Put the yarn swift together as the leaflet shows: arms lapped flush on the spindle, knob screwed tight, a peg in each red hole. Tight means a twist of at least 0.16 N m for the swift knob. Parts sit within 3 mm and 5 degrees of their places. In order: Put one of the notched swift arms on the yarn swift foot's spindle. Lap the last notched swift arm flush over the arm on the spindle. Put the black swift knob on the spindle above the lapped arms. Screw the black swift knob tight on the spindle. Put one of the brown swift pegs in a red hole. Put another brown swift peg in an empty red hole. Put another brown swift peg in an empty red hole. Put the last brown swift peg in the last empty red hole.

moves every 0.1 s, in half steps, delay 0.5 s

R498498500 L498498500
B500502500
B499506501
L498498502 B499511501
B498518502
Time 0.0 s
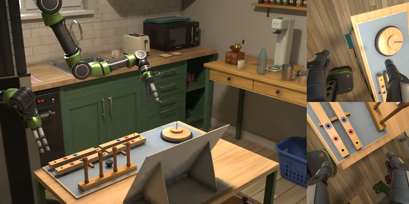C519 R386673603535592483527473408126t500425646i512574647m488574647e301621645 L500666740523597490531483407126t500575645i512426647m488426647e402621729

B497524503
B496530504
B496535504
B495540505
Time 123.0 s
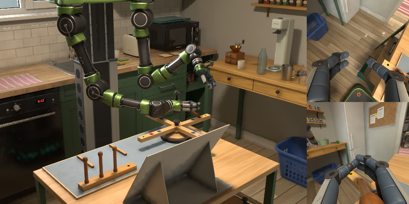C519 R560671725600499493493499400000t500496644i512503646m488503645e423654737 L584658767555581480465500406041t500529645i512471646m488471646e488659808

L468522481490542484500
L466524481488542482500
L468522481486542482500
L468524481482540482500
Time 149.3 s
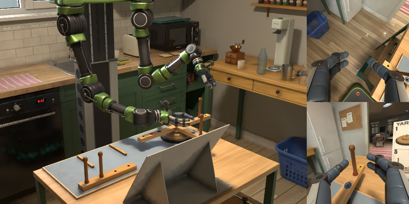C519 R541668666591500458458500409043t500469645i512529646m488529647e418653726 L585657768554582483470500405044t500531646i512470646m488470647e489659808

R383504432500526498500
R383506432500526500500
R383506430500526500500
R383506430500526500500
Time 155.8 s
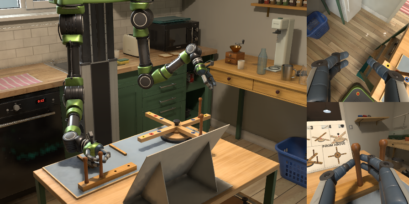C519 R446682588539500408408500461009t500486645i512512647m488512646e396653714 L585657768554582483470500405044t500531646i512470646m488470647e489659808

R500442502
R500466502500500500500
R500484502
hold
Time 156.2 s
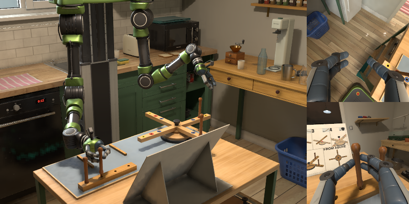C519 R446676588539500408408500461009t500486645i512512647m488512647e396654715 L585657768554582483470500405044t500531646i512470646m488470647e489659808

hold
hold
R504492516500496500500
R511486534500492500500
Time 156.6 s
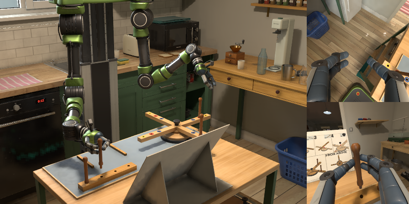C519 R446667589539500408408500461009t500486645i512512646m488512647e396655718 L585657768554582483470500405044t500531646i512470646m488470647e489659808

R521474564500484500500
R532466589500478500500
R540462611500472500500
R544464621500468500500
R546474627500468498500
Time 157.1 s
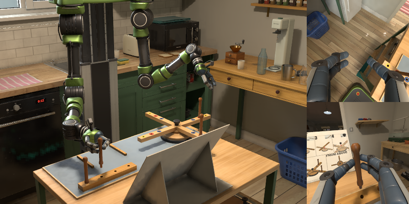C519 R446666589540500408408500460009t500486645i512512646m488512647e396655718 L585657768554582483470500405044t500531646i512470646m488470647e489659808

R548484629498468498500
R548494629498468498500
R548496631498468498500
R548498631500468500500
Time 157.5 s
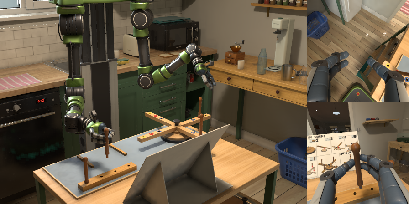C519 R452661604551501414414500449009t500486645i512512646m488512647e395657727 L585657768554582483470500405044t500531646i512470646m488470647e489659808

R548498631500468500500
R548498631500468500500
R548500631500468498500
R548500631500468498500
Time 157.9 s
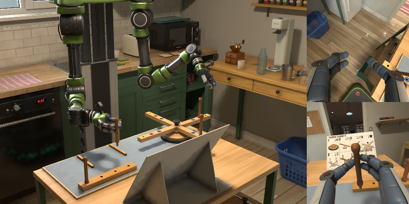C519 R460659625565500424424500435009t500486645i512512646m488512647e393659739 L585657768554582483470500405044t500531646i512470646m488470647e489659808

R548500631500468498500
R548498629500468498500
R548498629500468500500
R548498629500468500500
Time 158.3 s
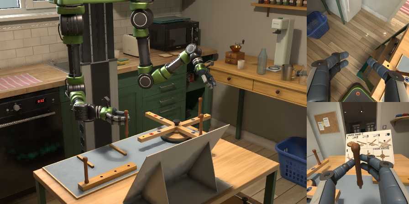C519 R469659647578501437437500422009t500486645i512512646m488512647e391659750 L585657768554582483470500405044t500531646i512470646m488470647e489659808

R548498631500468500500
R548500631500468498500
R548500631500468498500
R548500629500468498500
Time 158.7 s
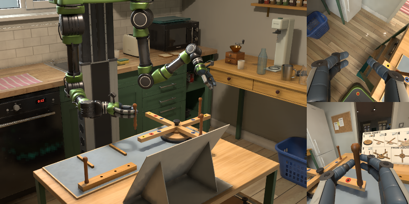C519 R478659669587500451451501413009t500486645i512512646m488512647e387658759 L585657768554582483470500405044t500531646i512470646m488470647e489659808

R548498629500468500500
R548498625500470500500
R544500619500474500500
R538504603500482498500
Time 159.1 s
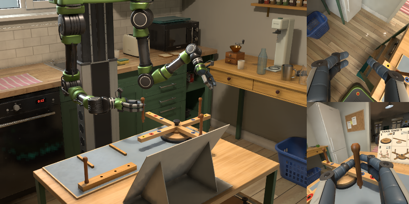C519 R486659691595500467467501405009t500486645i512512646m488512647e381657764 L585657768554582483470500405044t500531646i512470646m488470647e489659808

R532508587
R523514566500494500500
R517518548
R508522528
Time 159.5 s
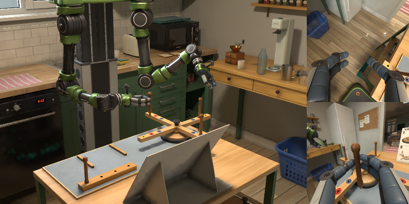C519 R495659712599500484484501401009t500486645i512512646m488512647e375656764 L585657768554582483470500405044t500531646i512470646m488470647e489659808

R504522516
R500516506
R498510504
R498504502
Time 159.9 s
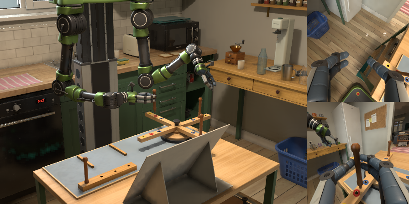C519 R500660727599499490490501401009t500486645i512512646m488512647e371656761 L585657768554582483470500405044t500531646i512470646m488470647e489659808

hold
R498500500
hold
hold
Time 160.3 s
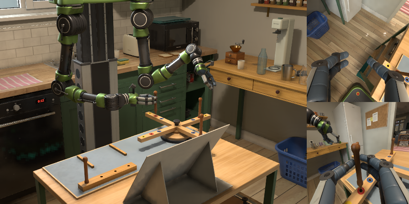C519 R501664729600500491491501400009t500486645i512512646m488512647e370656760 L585657768554582483470500405044t500531646i512470646m488470647e489659808

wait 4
R498502502
R498504502
R498506502
R498508500
R498510500
R498512500
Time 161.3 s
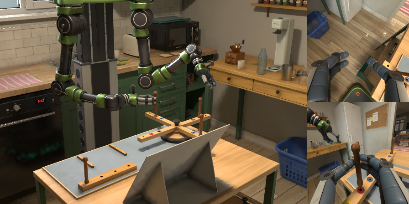C519 R501664729600500491491501400009t500486645i512512646m488512647e370656760 L585657768554582483470500405044t500531646i512470646m488470647e489659808

R498512502
R498510502t500507498i500494498m500493497
hold
R498502500
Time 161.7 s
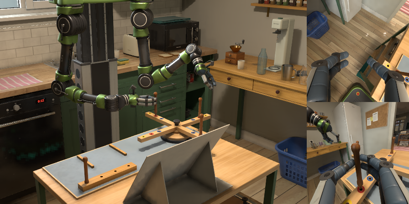C519 R501666729600500491491501400009t500486645i512512646m488512647e370656760 L585657768554582483470500405044t500531646i512470646m488470647e489659808

hold
hold
hold
R498504502
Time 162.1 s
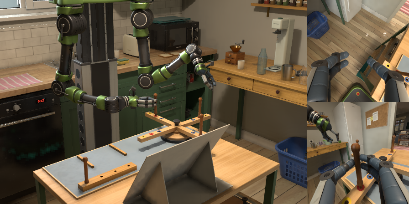C519 R501668729600500491491501400009t500485645i512512646m488512646e370656760 L585657768554582483470500405044t500531646i512470646m488470647e489659808

R498508502
R496514502
R496514500500500498500
R496514500
R498510500
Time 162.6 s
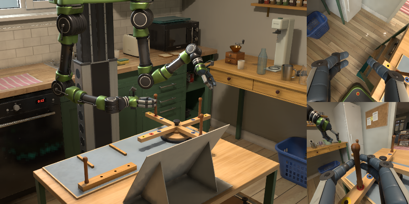C519 R501668729600500491491501400009t500485645i512512646m488512646e370656760 L585657768554582483470500405044t500531646i512470646m488470647e489659808

hold
hold
R498500502
hold
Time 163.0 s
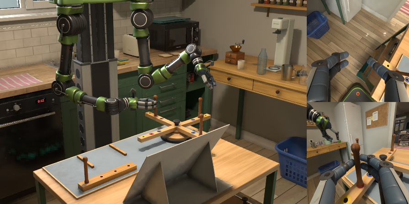C519 R501670729600499491491501400009t500485645i512512646m488512646e370656760 L585657768554582483470500405044t500531646i512470646m488470647e489659808

hold
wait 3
R496500500
hold
hold
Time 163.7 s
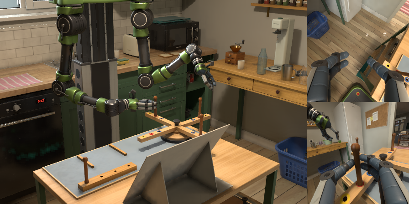C519 R501671729600499491491501400009t500485645i512512646m488512646e371656760 L585657768554582483470500405044t500531646i512470646m488470647e489659808

hold
R498498502t500506498i500496498m500495498
Rt500502499i500498499m500498499
R498496502t500499500i500501500m500501500
R496496500t500498500i500502500m500502500
R488494502t500497500i500503500m500503500
R478492502t500496500i500504500m500504500
R456488503500502500500t500488500i500513500m500512500
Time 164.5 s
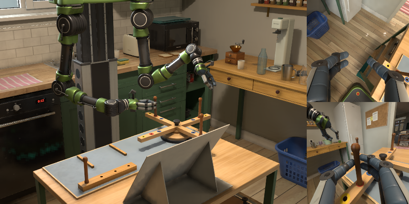C519 R501671729600499491491501400009t500485645i512512646m488512646e371656760 L585657768554582483470500405044t500531646i512470646m488470647e489659808

R434486497t500487500i500515500m500515500
R424484473500508500500m500512500
R425486445500514500500
R436490413500522500500
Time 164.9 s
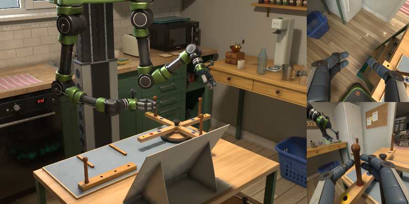C519 R500671729600499491491501400015t500483645i512514647m488515647e370656760 L585657768554582483470500405044t500531646i512470646m488470647e489659808

R448494391500526500500
R454498377500530500500
R456498369500532500500
R456498369500532500500
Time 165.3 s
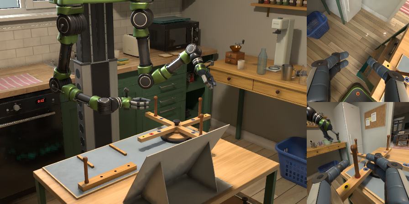C519 R490669727599499488488501401042t500470645i512528647m488528647e365654766 L585657768554582483470500405044t500531646i512470646m488470647e489659808

R456498369500532500500
R454500369500532500500
R450502371500532500500
R448504373500532500500
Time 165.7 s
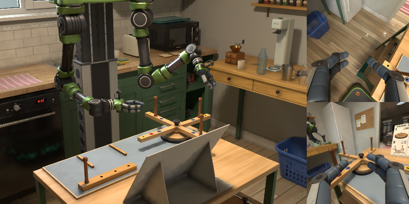C519 R482668709597499475475501403044t500469645i512530647m488530647e370653774 L585657768554582483470500405044t500531646i512470646m488470647e489659808

R446504375500532500500
R444506375500532500500
R444506377500530500500
R442506377500530502500
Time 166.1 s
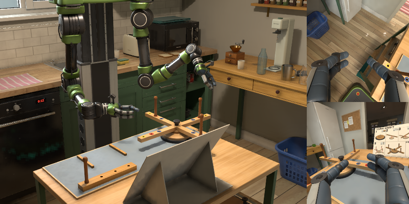C519 R474668687591500458458501409044t500469645i512530647m488530647e379655773 L585657768554582483470500405044t500531646i512470646m488470647e489659808

R442506377500532502500
R438506377500532502500
R436506379500534500500
R434504379500534500500
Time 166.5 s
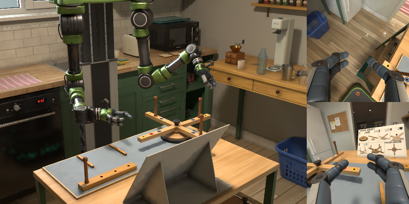C519 R465669666582499443443501418044t500469645i512530647m488530647e386657767 L585657768554582483470500405044t500531646i512470646m488470647e489659808

R434506381500534500500
R434506381500534502500
R434508381500534502500
R434512381500534502500
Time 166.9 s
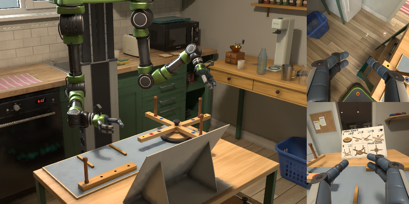C519 R455670645571500430430501429044t500469645i512530647m488530647e390659757 L585657768554582483470500405044t500531646i512470646m488470647e489659808

R434514383500534500500
R436518385500532500500
R440518389500532500500
R452522401500526500500
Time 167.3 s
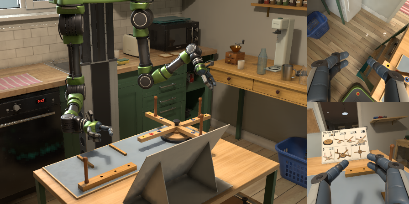C519 R444671625557500418418501443044t500469645i512530647m488530647e392659747 L585657768554582483470500405044t500531646i512470646m488470647e489659808

R468524415500520502500
R487522434500512500500
R499518452
R503512470
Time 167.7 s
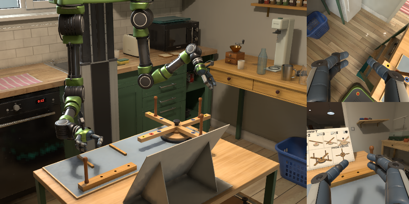C519 R433674605541500409409500459044t500469645i512530647m488530647e392659735 L585657768554582483470500405044t500531646i512470646m488470647e489659808

R504506484
R504502494
R502500498
hold
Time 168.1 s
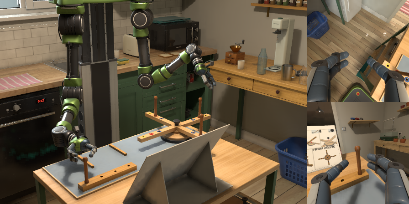C519 R428678590531499405405500469044t500469645i512530647m488530647e392656723 L585657768554582483470500405044t500531646i512470646m488470647e489659808

hold
hold
hold
hold
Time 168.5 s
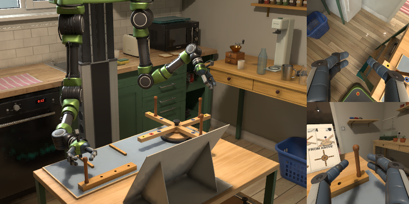C519 R429679587530500405405500470044t500469645i512530647m488530647e393655718 L585657768554582483470500405044t500531646i512470646m488470647e489659808

R500498504
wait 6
R504502490t500505500i500495500m500495500
R510506476
R515510460500500502500t500505500i500495500m500495500
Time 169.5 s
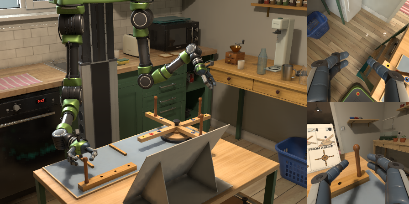C519 R429679587530500405405500470044t500469645i512530647m488530647e393655718 L585657768554582483470500405044t500531646i512470646m488470647e489659808

R517512452i500498500
R515510456t500506499i500496499m500495499
R509504466t500502500i500499500m500498500
Rt500499500m500501500
R502498494m500502500
Rm500501500
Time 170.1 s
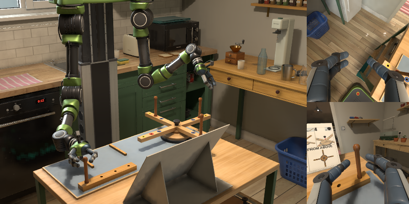C519 R431680584530500405405500470035t500473645i512525647m488525647e393653714 L585657768554582483470500405044t500531646i512470646m488470647e489659808

hold
hold
Rt500504500i500496500m500496500
Ri500495500
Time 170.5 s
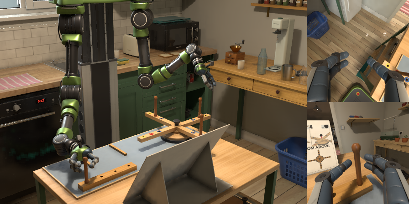C519 R433682577530500405405499470030t500476645i512523646m488523646e394650705 L585657767554582483470500405044t500531646i512470646m488470647e489659808

Rt500504500m500496500
Rt500504500i500495500m500496500
Rt500504500i500495500m500496500
Rt500504500i500495500m500496500
Rt500504500i500495500m500496500
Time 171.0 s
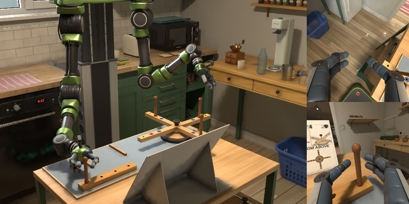C519 R433682577530500405405499470031t500475645i512523646m488523646e394649705 L585657768554582483470500405044t500531646i512470646m488470647e489659808

Rt500504500i500495500m500496500
Rt500504500i500495500m500496500
Rt500499500i500499500m500496500
R498496502t500499500m500495500
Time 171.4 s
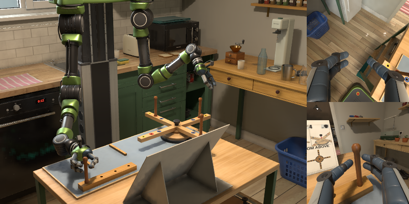C519 R433682577530500405405499470020t500481645i512517647m488518646e394649705 L585657768554582483470500405044t500531646i512470646m488470647e489659808

R498492502t500502499i500498499m500499500
R498484502t500507498i500495498m500499499
R500470502t500510497i500493498m500497498
R500456502t500510496i500492497m500495497
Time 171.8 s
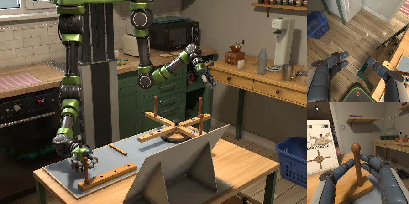C519 R433682577530500405405499470012t500484646i512513647m488514646e394649705 L585657768554582483470500405044t500531646i512470646m488470647e489659808

R500438502t500508497m500494498
R500428502
R498434502
R498454502
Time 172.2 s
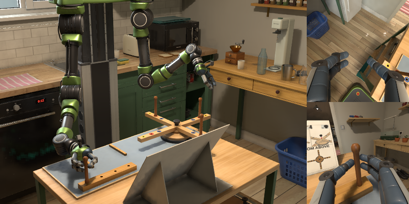C519 R433681577530500405405500470011t500484645i512512647m488512647e394650706 L585657768554582483470500405044t500531646i512470646m488470647e489659808

R498476502
hold
hold
hold
